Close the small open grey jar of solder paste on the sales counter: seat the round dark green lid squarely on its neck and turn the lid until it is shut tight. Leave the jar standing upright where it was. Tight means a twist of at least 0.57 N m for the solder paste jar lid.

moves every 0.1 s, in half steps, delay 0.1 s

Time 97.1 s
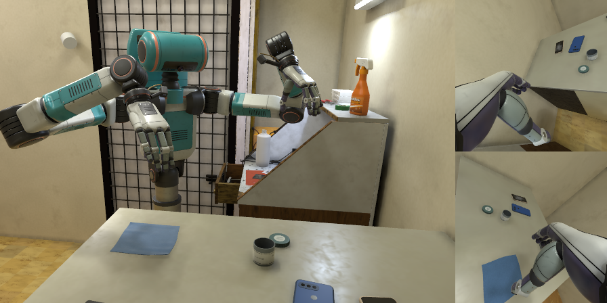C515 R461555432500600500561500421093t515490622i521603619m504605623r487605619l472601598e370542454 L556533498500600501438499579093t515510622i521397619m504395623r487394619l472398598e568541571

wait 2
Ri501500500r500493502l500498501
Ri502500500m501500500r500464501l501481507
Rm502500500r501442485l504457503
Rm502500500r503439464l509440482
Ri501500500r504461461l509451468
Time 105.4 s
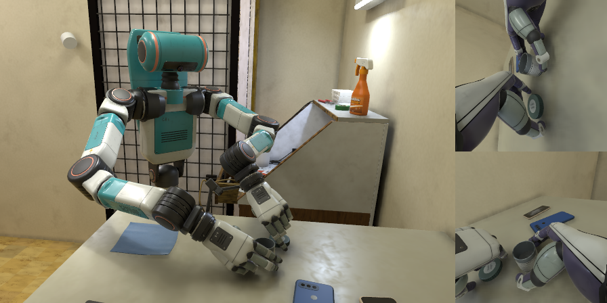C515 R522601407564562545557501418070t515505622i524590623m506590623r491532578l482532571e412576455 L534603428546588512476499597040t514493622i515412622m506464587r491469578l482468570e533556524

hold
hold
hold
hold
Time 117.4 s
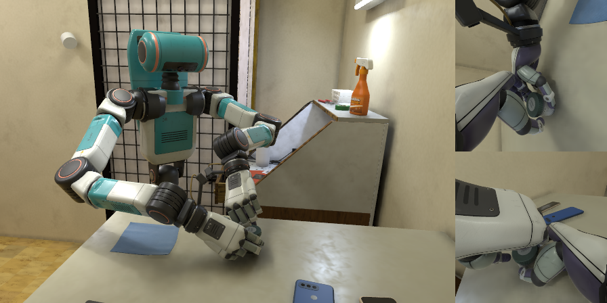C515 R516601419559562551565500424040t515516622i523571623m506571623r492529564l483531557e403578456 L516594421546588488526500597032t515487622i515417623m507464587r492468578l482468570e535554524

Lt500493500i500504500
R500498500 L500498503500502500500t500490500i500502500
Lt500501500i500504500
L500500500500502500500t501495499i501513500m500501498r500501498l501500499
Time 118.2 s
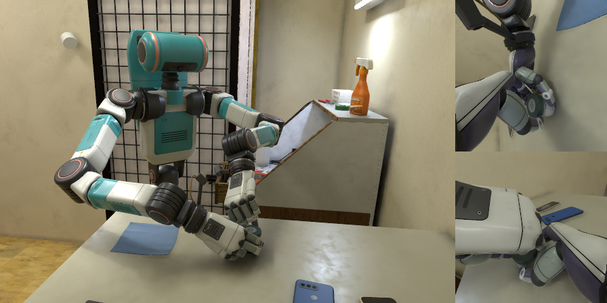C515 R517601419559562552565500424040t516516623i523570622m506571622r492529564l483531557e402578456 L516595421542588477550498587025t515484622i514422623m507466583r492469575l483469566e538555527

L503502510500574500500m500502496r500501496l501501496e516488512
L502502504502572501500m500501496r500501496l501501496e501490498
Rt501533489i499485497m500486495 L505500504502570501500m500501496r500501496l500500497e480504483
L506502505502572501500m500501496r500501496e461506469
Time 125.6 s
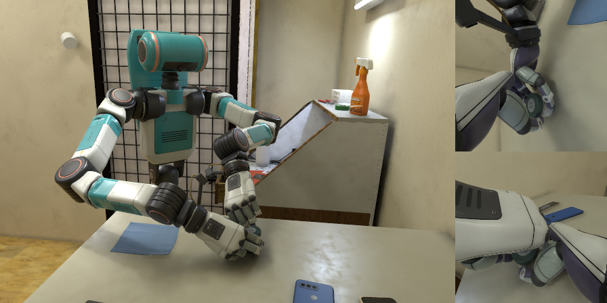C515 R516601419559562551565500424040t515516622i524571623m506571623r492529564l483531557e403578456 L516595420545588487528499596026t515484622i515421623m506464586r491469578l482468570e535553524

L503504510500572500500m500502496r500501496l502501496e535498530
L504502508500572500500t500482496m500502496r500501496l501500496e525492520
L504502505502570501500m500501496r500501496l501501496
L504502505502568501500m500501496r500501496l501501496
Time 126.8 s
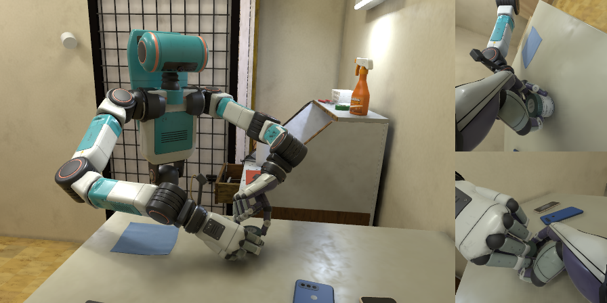C515 R517601419560562551565500424040t516516622i524570623m506571622r492529564l483531557e403578456 L517595421507588453599499513023t515484622i514423623m507468572r492471566l483469557e533553523

R497498500t503541484i497481495m499483495 L497500500500500500500t500497500i500503500m500500501r500499500
L497500500500490500500t500501500i500499500r500500501
Rm500483494 L498498499501462498500
L498498499500440497500t501501500
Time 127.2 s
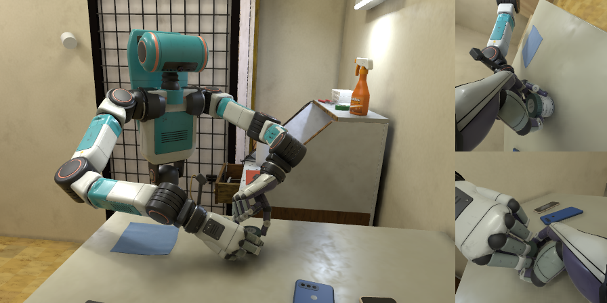C515 R516601419560562551565500424039t515516622i523570623m506571623r492529564l483531557e402578456 L517595421508588454599499516025t515485622i514421623m507468571r492471566l483469556e534553524

Ri498480495 L496496499498432499500i501500500
L497498498499432502500t501504500i500498500
L497498498499434502500t500503500i500498500e506494505
L495498496499432502500t500501500i499498500e487522493
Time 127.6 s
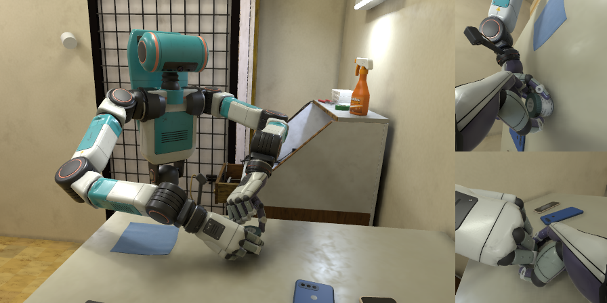C515 R516601419559562552565500424039t515517622i524571623m507572623r492529564l483531557e403578456 L517595421530588464580498560028t515486622i515418623m507468572r492472566l484469557e542551529

L495498494497422500500t500499500e470526481
L497496490498416499500
L497496493498440499500
L498498499498474499500i501500500m500498507r500500503l500501504
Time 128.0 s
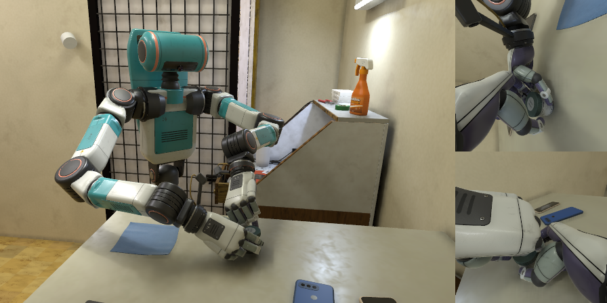C515 R516601419559562552565500424039t515517622i524571623m507572623r492529564l483531557e403578456 L516595421544588485535499594030t515487622i514416623m507468572r492472566l484469557e536554525

Li501501500m500498509r500500505l499500508
Lm500497512r499498508l499500507
Li500501500m500497508r499498506l499498509
L500498500m499498506r499498505
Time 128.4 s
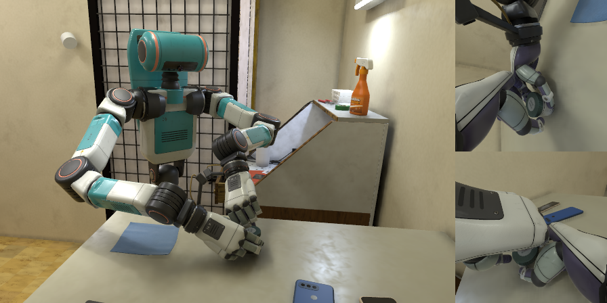C515 R516601419559562552565500424039t515517622i524571623m507572623r492529564l483531557e403578456 L516595421546588489524500597030t515487622i515417623m507466580r492471572l483470563e534554524

Rt505540484m498481493 Lr500499503l500499503
L503498500m500499502r500499502l500499502
Lm500499501l500499502
Ll500499503
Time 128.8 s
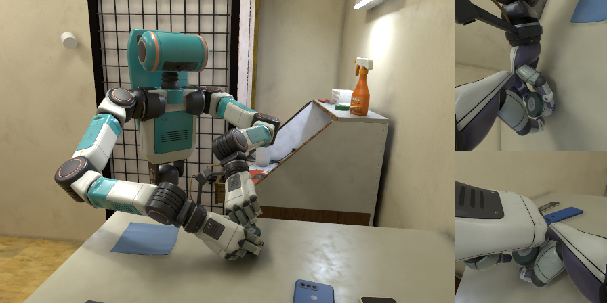C515 R516601419559562552565500424039t515517622i524571623m506571623r492529564l483531557e403578456 L517595420546588489524500597031t515487622i515417623m506464586r491469577l482468568e534554524

hold
hold
L499498502500502500500t499498500i500505500
Lt499496500i500507500
L499500502500502500500t500496500
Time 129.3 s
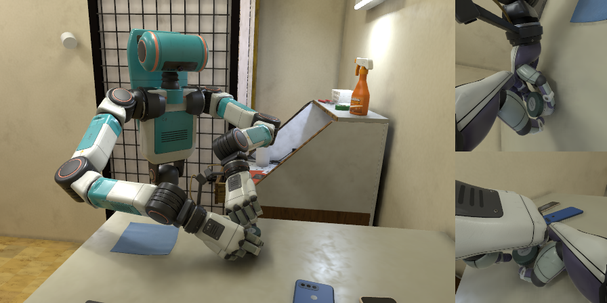C515 R516601419559562552565500424039t515517622i523571623m505571623r492529564l483531557e403578456 L517595420546588489525500597030t515486622i515419623m506464587r491468578l482468570e534554524

Li500501500
L499500502500502500500t501494499i501509500m500500499
L499498502500504500500t502480496i503525497m500501496r500501496l501501497
Lt503467490i505539491m500502496
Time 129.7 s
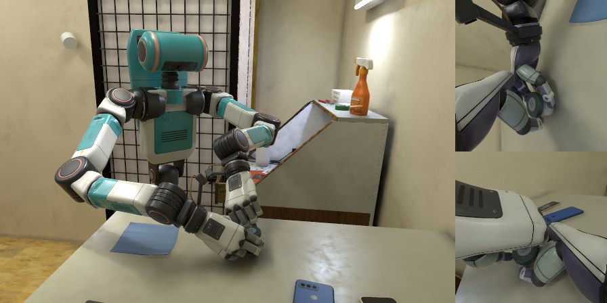C515 R516601419559562552565500424039t515517622i523571623m505571623r492529564l483531557e403578456 L517595421546588488526500597026t515484622i515421623m506464586r491468578l482468570e535554524

R501498498 L500500500500504500500t504463487i505541488m500502496r500501496l502501496
R500498497m500483494 L496502502500516500500t504462486i505541488m500502496r500501496l502500496
L496506505500528500500m501502496r500501496l502500496
L498504506500534500500i505540488m501501496r500501496l501501496
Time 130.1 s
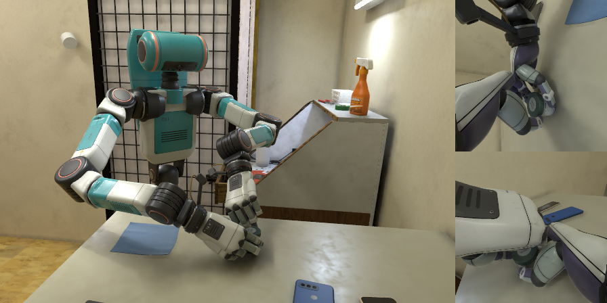C515 R516601419560562551565500424039t516516622i523570623m505570622r492529564l483531557e403578456 L517595420545588484534500594023t515483622i514423623m506466581r491470574l483469565e536554525

L499504504502536501500m500501496r500501496l501501496
L499504504502536501500m500501496r500501496l500501496
L501504506500534500500m500501496r500501496
L500504507500534500500m500501496r500501496l500500498
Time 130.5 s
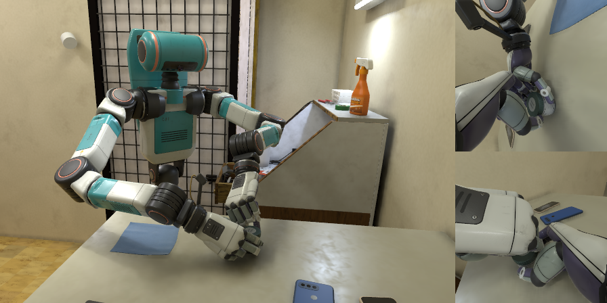C515 R516601419560562551565500424039t517516622i523570623m505570622r492529564l483531557e402578456 L517595420540588474557499582022t516483622i514423623m507468576r492471570l484470560e539555528

Rt501541484m500485495 L500504507502534501500t502463486i507541488m500500496r500500496l500499499
L499504504502528501500
L498506503500518500500m500500497r500500496l500499499
L496506505499514502500
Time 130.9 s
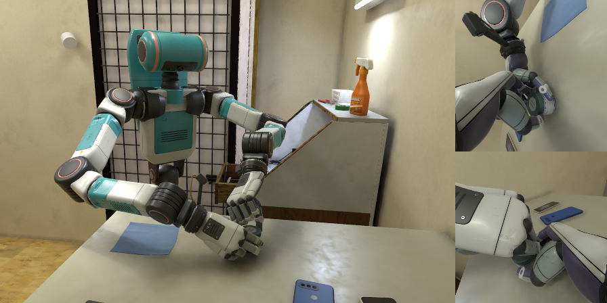C515 R516601419560562551565500424039t518515623i523569623m505569622r492529564l483531557e402578456 L517595420534588466572499569022t519483622i514423623m507468572r492471566l483469557e541555530

L496506505500516503500t498463487r500500497
Rt499542484i498483496 L498506503502516501500
L498506503500514500500
L498506503500514500500
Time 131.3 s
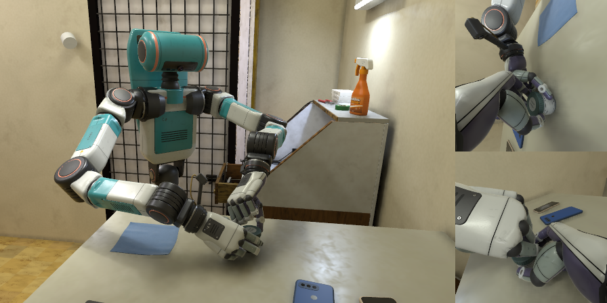C515 R516601419560562551564500423039t518515623i523569623m505569622r492529564l483531557e402578456 L517595420530588464578499563022t519482622i514423623m507468570r492471564l483469556e541555530

L498506503500516500500t496464486i507542487m500499500
Rt497542483m501486496 L498506503500516500500e500500500
R500498500500500500500 L500500500500496500500e502498501
Le500502500
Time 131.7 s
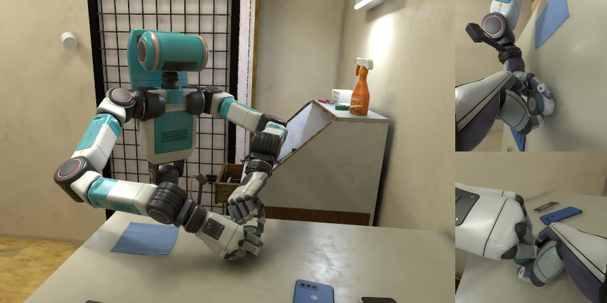C515 R516601419560562550564500423039t518515623i523569623m506569622r492529564l483531557e402578456 L518595420528588462582499558022t519482621i514422623m507467570r492471564l483469556e541555530

Lt495465487
L499500502
hold
L498500503499510502500t495464487i507543487
Rt497541483i499482495 L496502505499522502500
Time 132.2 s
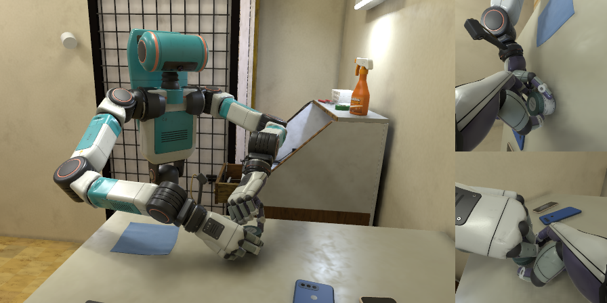C515 R516601419561562550563500422039t517515623i523570623m506570622r492529564l483531557e402578456 L517595420530588463580499561022t518482621i514422623m507467570r492471564l483469556e541555530

L495502504500524503500t494464487
L495502504500516503500
L496502502
hold
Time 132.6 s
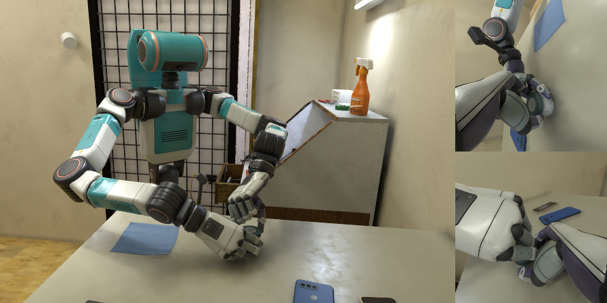C515 R516601419561562549563500422039t517515623i524569622m506570622r492529564l483531557e402578456 L517595421525588460586500552022t518482621i514422623m507467570r492471564l483469556e540557529

Lt493464487
L496502502500506500500
Rt496542484i498483496m500486496 L498502503500510500500
L499502502500510500500
L497502500500508500500
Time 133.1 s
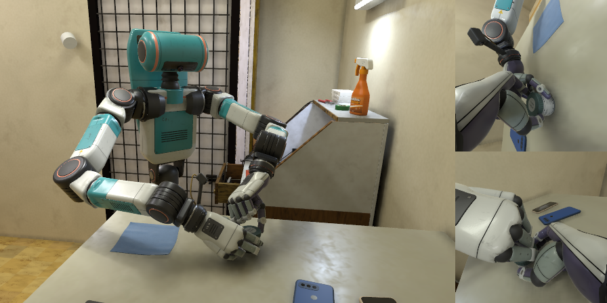C515 R516601419561562549563500422039t517515623i524569623m506570622r492529564l483531557e401578456 L517595421524588459587499550022t517482621i514422623m507467570r492471564l483469556e540557529

Lt492465487i507544486
hold
Rt495542483
L498502503500506500500
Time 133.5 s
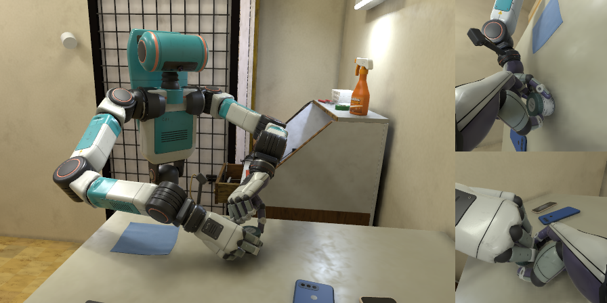C515 R516601419561562549562500422039t517515623i523569623m506570622r492529564l483531557e401578456 L517595421524588459587499549022t517482621i514422623m507467570r492471564l483469556e540557529

L500502503500510500500
hold
R500500503 L499500502500508500500
hold
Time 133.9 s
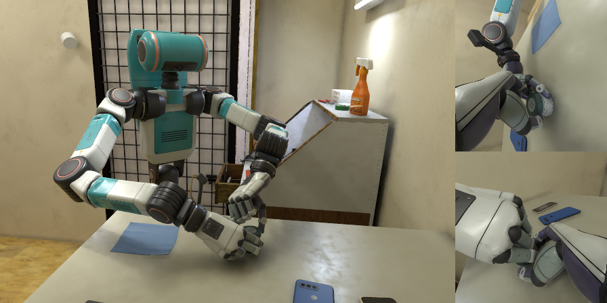C515 R516601419561562549563500422039t516515623i523569623m506570622r492529564l483531557e402578456 L517595421523588459588499547022t517482621i514422623m507467570r492471564l483469556e540557529

Lt491465487
L494502501
L494502501500494500500
Rt494542483 L496500499500472500500
L496500499500456500500
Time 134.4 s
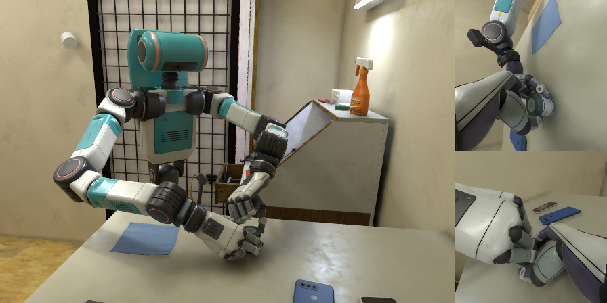C515 R516601419561562549562500422039t516515623i523569623m506570622r492529564l483531557e402578456 L517595421524588460587499550022t515482621i514422623m507467570r492471564l483469556e540557529

L497500498500450500500
L500500497500462500500
Rt498540484m499483494 L501500498500484500500t500466488i504543486
Lt503466489
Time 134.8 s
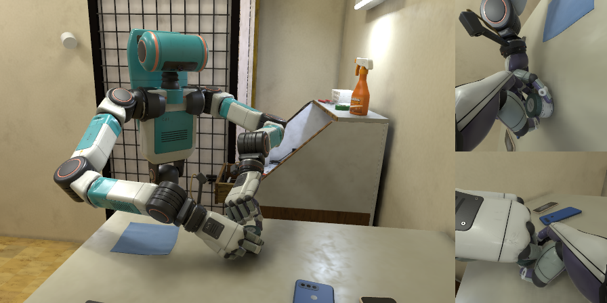C515 R516601419561561551564500423039t512517622i524571623m507572623r492529564l483531557e402578456 L516595421535588470565500576021t507481621i517422623m507467570r492471564l483469556e541555530

hold
Lt504466489i502542487
Rt499533489i499485497m499486496l501500500 Lt501482496i500522497r500500499
Rt498528491i499488497m499489497 L501500498t499500500i499500500r500501500
